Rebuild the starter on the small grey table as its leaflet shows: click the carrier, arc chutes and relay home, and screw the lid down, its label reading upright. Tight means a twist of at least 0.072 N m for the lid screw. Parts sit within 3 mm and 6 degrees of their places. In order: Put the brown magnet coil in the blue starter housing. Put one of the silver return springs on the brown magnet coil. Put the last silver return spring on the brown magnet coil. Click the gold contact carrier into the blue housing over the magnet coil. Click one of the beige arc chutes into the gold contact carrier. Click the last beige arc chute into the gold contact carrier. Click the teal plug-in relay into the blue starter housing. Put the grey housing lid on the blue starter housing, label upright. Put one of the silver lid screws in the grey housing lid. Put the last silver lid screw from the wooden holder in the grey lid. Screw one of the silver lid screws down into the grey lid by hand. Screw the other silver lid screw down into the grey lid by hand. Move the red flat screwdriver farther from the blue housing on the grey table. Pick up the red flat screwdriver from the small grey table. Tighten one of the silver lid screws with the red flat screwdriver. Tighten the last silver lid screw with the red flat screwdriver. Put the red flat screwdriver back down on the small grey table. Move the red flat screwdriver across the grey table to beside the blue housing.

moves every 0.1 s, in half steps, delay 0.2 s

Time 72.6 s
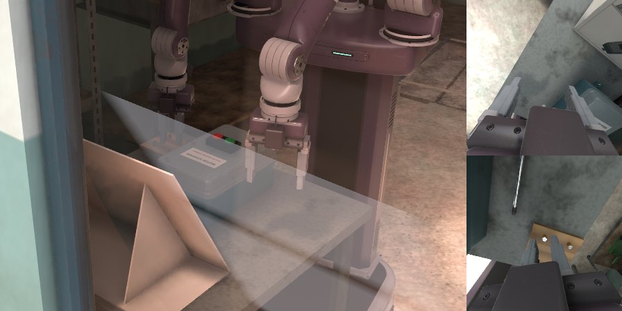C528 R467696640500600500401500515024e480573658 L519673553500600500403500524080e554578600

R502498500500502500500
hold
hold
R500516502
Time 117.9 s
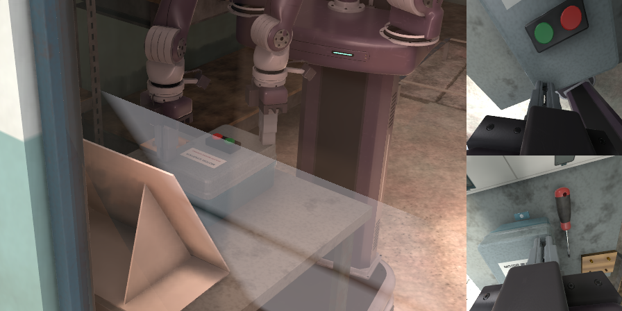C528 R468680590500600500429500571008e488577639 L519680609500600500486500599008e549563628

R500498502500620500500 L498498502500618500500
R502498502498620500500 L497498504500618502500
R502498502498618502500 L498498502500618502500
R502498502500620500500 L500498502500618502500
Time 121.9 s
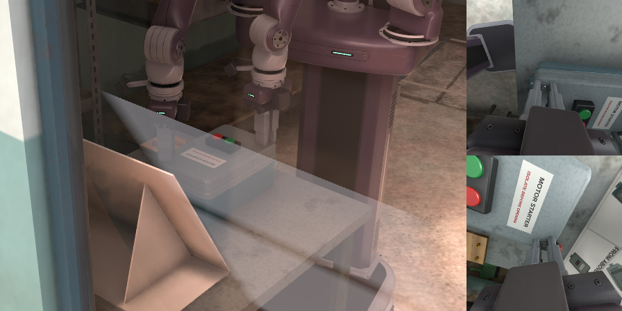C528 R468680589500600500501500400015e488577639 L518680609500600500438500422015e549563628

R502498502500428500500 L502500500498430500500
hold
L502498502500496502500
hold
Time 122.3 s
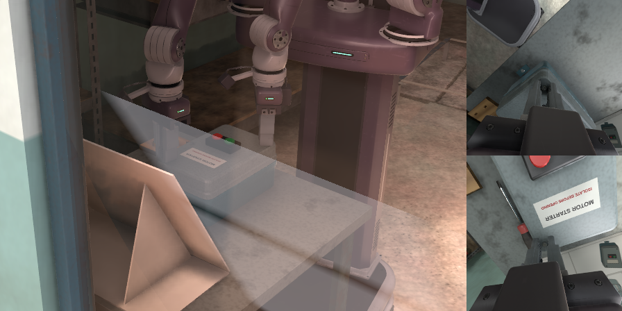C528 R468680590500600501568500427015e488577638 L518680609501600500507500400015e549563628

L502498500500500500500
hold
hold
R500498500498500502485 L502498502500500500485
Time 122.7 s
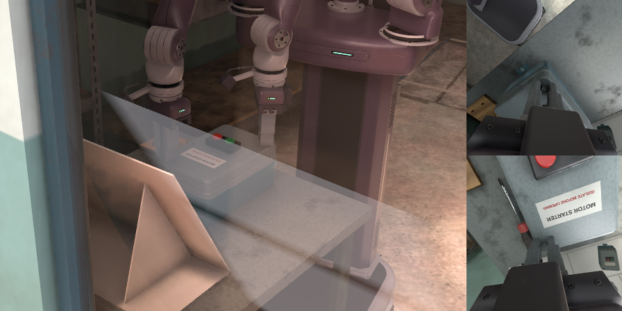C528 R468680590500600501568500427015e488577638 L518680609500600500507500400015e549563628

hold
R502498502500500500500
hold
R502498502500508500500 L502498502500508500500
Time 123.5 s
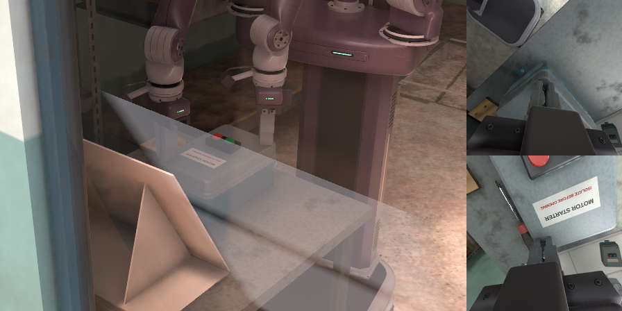C528 R468680590500600500558500419008e488577639 L518680609500600500494500400008e549563628

R502498502500618500500 L502498500500618500500
R502498502500618500500 L502498500500618500500
R502498502500620500500 L500498498500618500500
R502496500500620500500 L500498498500618500500
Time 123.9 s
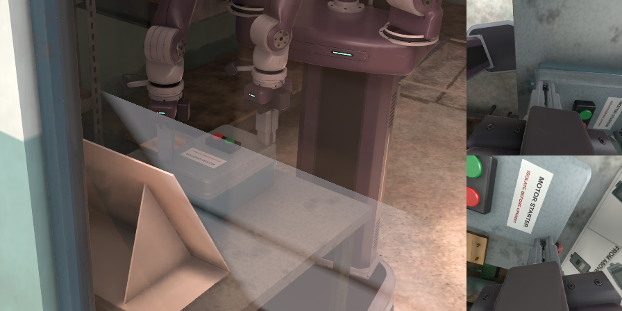C528 R468680590500600500479500402008e488577639 L518680609500600500423500437008e549563628

R502496500500620500500 L498498498500618502500
R502496500500618498500 L498498498500616502500
R502496500500618498500 L496498497500618502500
R500496500498618500500 L496496497498618502500
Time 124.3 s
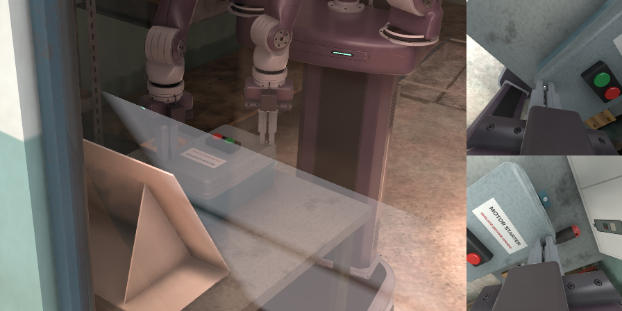C528 R468680590499600500408500462008e488577639 L519680609500600500404500526008e549563628

R500496500498620500500 L496496499498618502500
R500498500498620500500 L496496499500618502500
R500498500500618500500 L496496499500618502500
R500498500500620500500 L496496501500618502500
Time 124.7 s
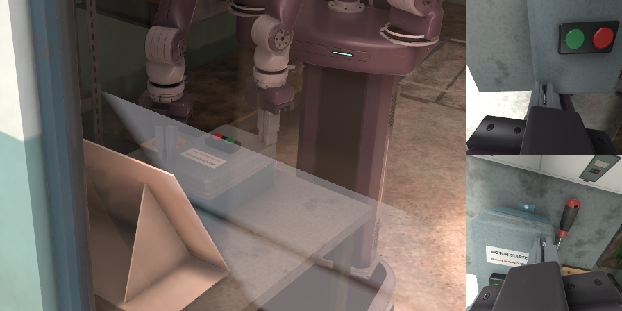C528 R468680590500600500411500545008e488577639 L519680609500600500456500590008e549563628

R500496500498620500500 L496496501500618502500
R500498500498618500500 L496496501500618502500
R500498500498618500500 L495496503500618502500
R500498500498620502500 L495496503500618502500
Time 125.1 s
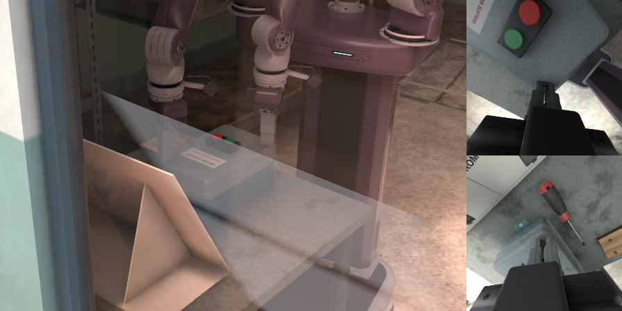C528 R468680590500600500465500594008e488577638 L519680609500600501529499596008e549563628

R500498502500618502500 L495496503500618502500
R500498502500618500500 L497496504500618502500
R500498502498620500500 L497496504500618500500
R500498502498620502500 L497496504500618500500
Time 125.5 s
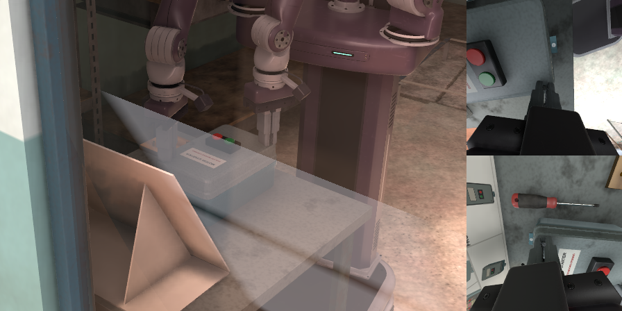C528 R468680590500600500557500582008e488577638 L519680609500600500595500532008e549563628

R500496502500618502500 L499496504500618500500
R500496502500610500500 L500496502502610502500
R500496502500572500500 L498496502502570502500
R500496500500530500514 L498496500500528502514
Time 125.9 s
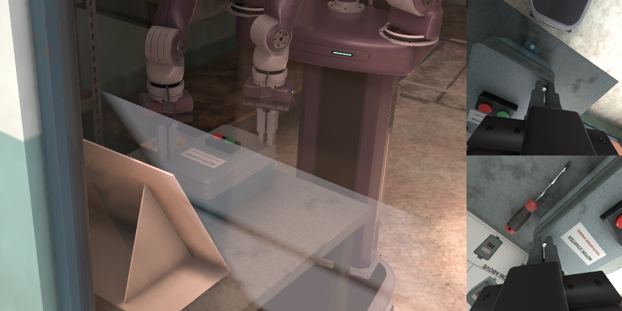C528 R468680590500600500598500521008e488577639 L518680609501600500591499459008e549563628

R500498500500506500507 L498496502498506500507
hold
hold
hold
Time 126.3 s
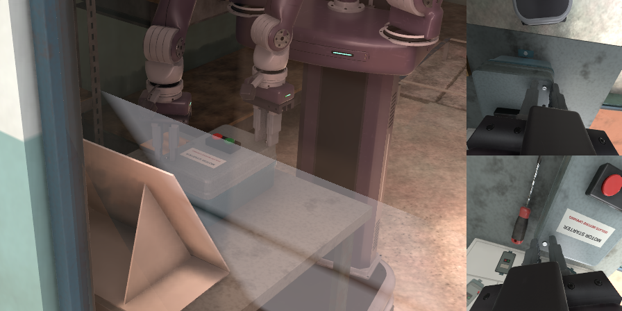C528 R468680590500600500599500489015e488577638 L518680609501600500574499433015e549563628

L504498501
hold
hold
hold
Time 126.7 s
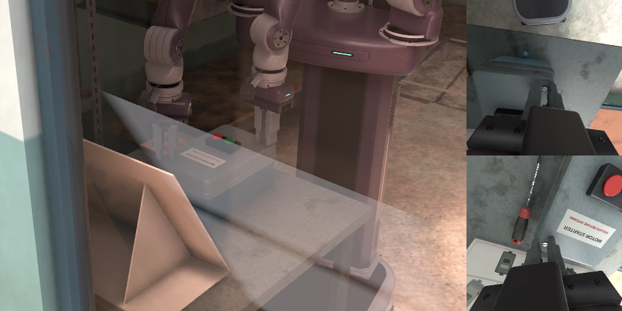C528 R468680590500600500599500489015e488577638 L518680609501600500574499433015e549563628

R502476502 L502478502
R500458502500494502504 L502460498500496500500
R496456501499470504500 L512456474500470500500
R491472505499442506509 L521466443500442500500
R483484503499424508500 L525480419500426500500
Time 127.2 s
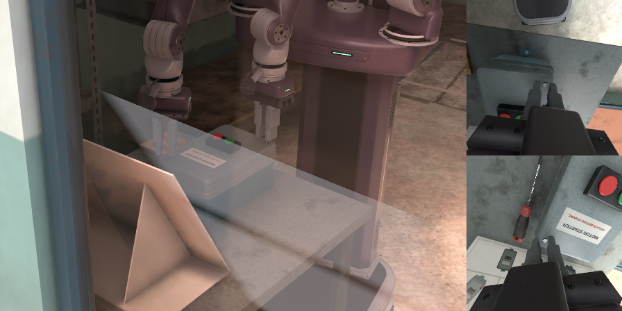C528 R467676590500600500600500491015e488575640 L518676609501600500575499434015e551560629

R479492503499418508504 L529490409500420500500
R477498504499418508500 L531498408500418500500
R477500506497418508505 L531500406500416500500
R477500504493418507500e489502517 L533502408498416500500e509514467
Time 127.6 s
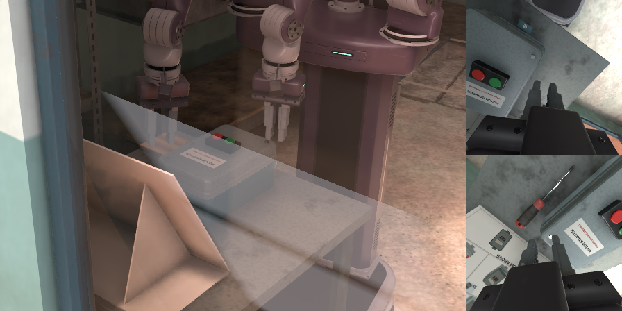C528 R464672590495600498592505538028e488572642 L523671594500600501597500475015e556559622

R479502505493418505504 L532502410498418500500e516526450
R481504505493418505500 L531502410498418500500e516530448
R481502503493418503505 L529502407498416500500e512534449
R483504503494418501500 L529504407498416498500e512540449
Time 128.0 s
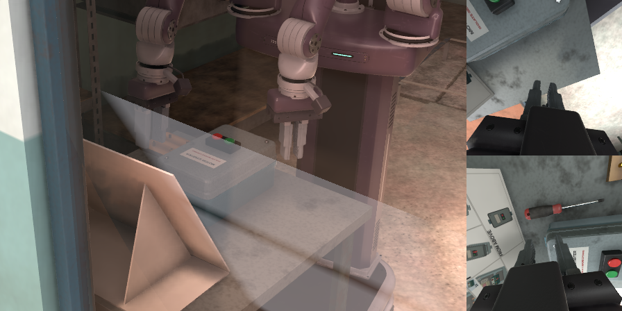C528 R459673591494599490555511583037e486571645 L529672575500600501594500534015e560563612

R483506503492418501500 L531506408500418500500e514544448
R485508504492418501500 L530504412498422500500
R487510504492418499500 L527502421498428500500
R489512506492418497500 L519500444498448500500
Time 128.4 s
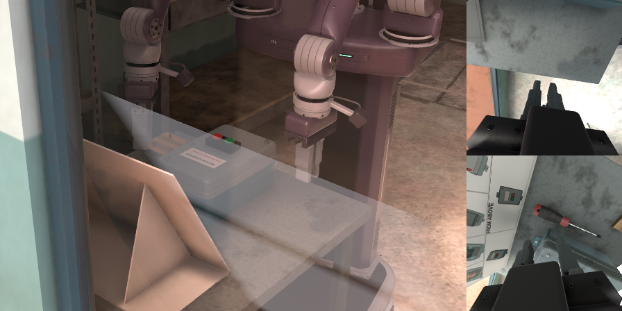C528 R455674591500599483499517599042e482572647 L535673556500600501559499581015e563571601

R489512506492418497505 L511498467498468500500
R495514507493420495500 L506498485498482500500
R497516508495428495497 L505500493498490500500
R499514506496454497500
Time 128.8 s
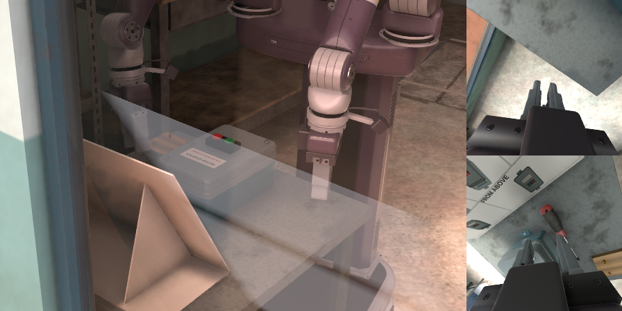C528 R452677592514597482439523576047e475578647 L539673543500600501522499598015e565578595

R502510502498478500500 L502498498500498500500
R502504502
hold
hold
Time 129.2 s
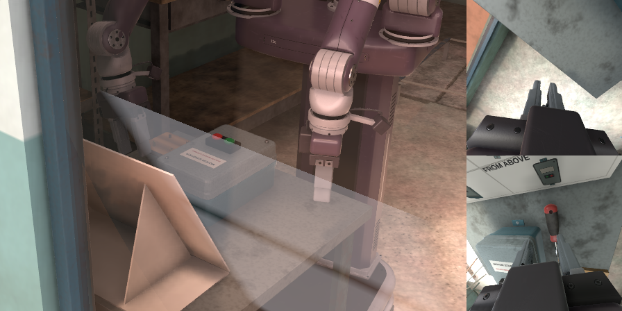C528 R452680593521597485421526555044e473582646 L539673542500600500519500598015e566578594

hold
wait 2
R502516500
R504534499500502500500
R504544501500504500500
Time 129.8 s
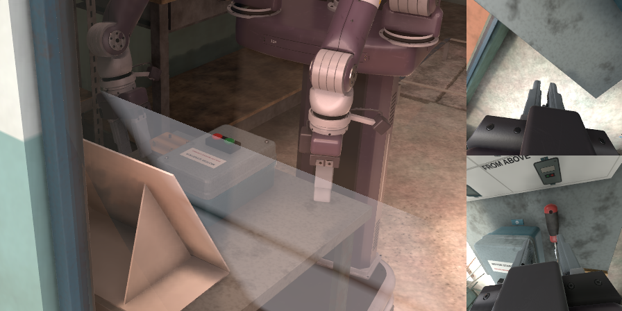C528 R452680593521597485420525555044e473582646 L539673542500600500519500598015e566578594

R502544502
R500546502
R501546504498504500500
R501546504
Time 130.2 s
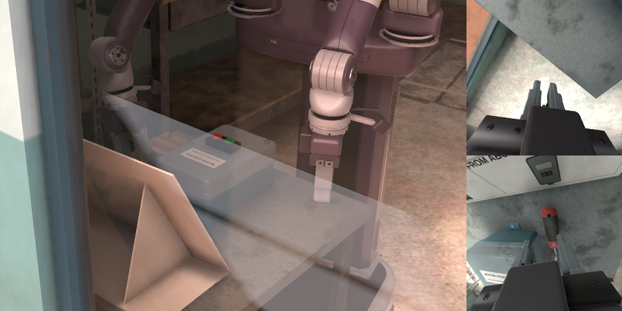C528 R452688593521597485422525556044e472588644 L539673542500600500519500598015e566578594

R503546505
R502540500
R502534498
R502520500
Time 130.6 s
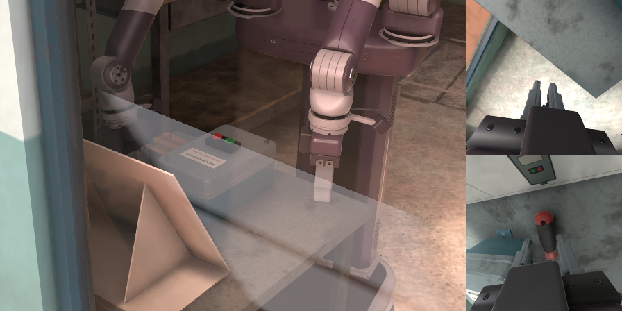C528 R453699593521597485423526558044e470595643 L539673542500600500519500598015e566578594

R502508500
hold
hold
R500498502500500500460
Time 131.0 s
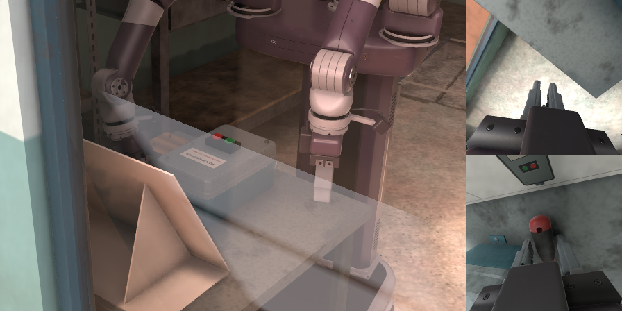C528 R453704593521597484423526558044e470600642 L539673542500600500519500598015e566578594

R500498502500500500460
R502498502500500500462
hold
hold
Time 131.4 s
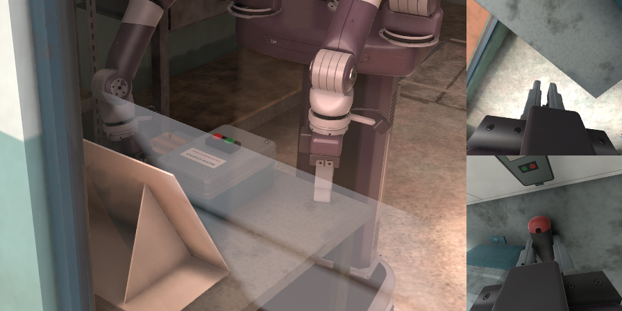C528 R453704593521597484423526558032e470600642 L539673542500600500519500598015e566578594

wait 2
R500474502
R502446502
R502414500
R504398501502498500500
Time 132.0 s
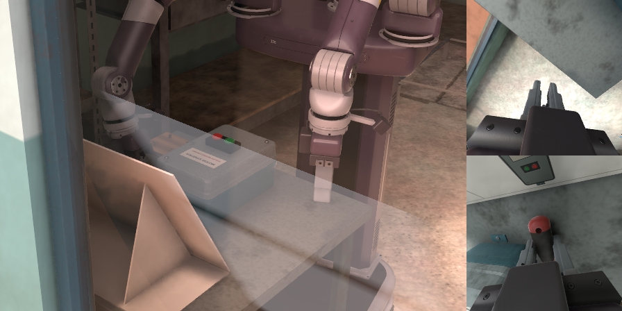C528 R452701593521597484423526558032e470598642 L539673542500600500519500598015e566578594

R508396501502488500500
R520410503502474500500
R541436507502454500500
R564456508502434502500
